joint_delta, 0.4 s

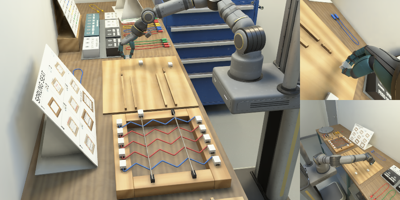R joints 76 60 65 84 -51 35 -8, 550 -260 68, 0 0 -100, 100 0 0, 14, tips 13 27 105, 19 53 105, 6 53 105. Torso joints 575. Base. Camera 621 1302 743, -10 -86 -51, -99 12 -2

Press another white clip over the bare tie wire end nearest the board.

R518318527713500423690486t502519493i499491497m500491496
